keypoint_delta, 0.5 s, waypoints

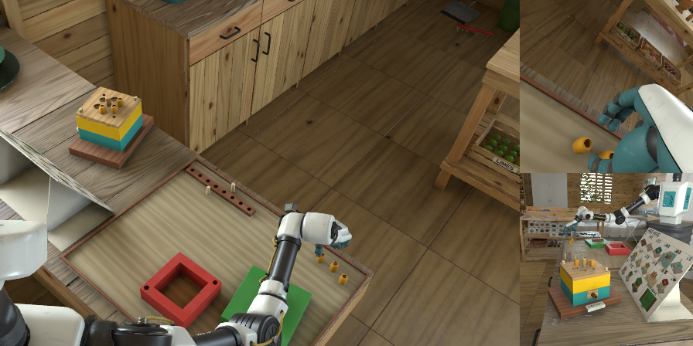R 301 1205 881, 0 100 -1, 65 0 76, 38, tips 15 20 124, 23 73 125, 6 73 125, -10 40 66, -22 39 60. Base. Camera 1288, 7 72 69, 100 -10 0

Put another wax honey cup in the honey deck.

R500543503496501499502501505t500500500i500500500m500500500r500500500l501500500 B500500500
